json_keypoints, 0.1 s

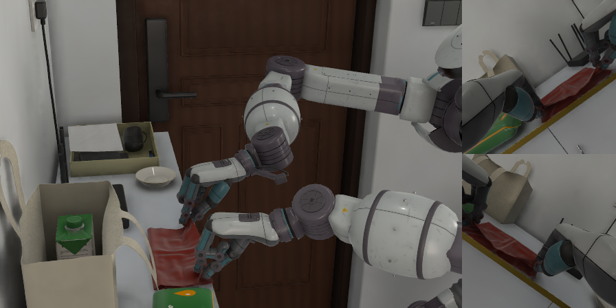R 885 96 993, 50 8 -86, 85 13 50, 0, tips 21 50 154, 25 66 156, 9 56 78. L 878 307 989, 50 -8 -86, -85 14 -50, 0, tips 22 -49 154, 26 -68 156, 9 -56 78. Camera 1044 1404 1679, -18 -91 -37, -98 19 1
{"right": {"points": [825.8, 86.5, 1096.3, 876.9, 94.9, 987.6, 894.0, 97.5, 997.7], "thumb": [20.6, 49.9, 154.0], "index": [24.9, 66.1, 155.5], "middle": [8.6, 55.7, 78.2]}, "left": {"points": [818.3, 316.5, 1092.4, 869.3, 308.3, 983.7, 886.4, 305.6, 993.7], "thumb": [21.7, -49.2, 154.4], "index": [25.9, -67.7, 156.0], "middle": [8.6, -55.5, 78.5]}}

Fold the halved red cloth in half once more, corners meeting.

{"right": {"points": [823.9, 86.1, 1091.2, 874.6, 94.3, 982.3, 891.9, 97.0, 992.5], "thumb": [22.7, 69.7, 146.4], "index": [27.9, 45.7, 147.7], "middle": [8.6, 55.1, 78.6]}, "left": {"points": [816.8, 317.0, 1087.2, 867.5, 308.9, 978.3, 884.6, 306.1, 988.2], "thumb": [23.3, -70.9, 146.6], "index": [28.4, -46.9, 148.0], "middle": [8.6, -55.0, 79.0]}}
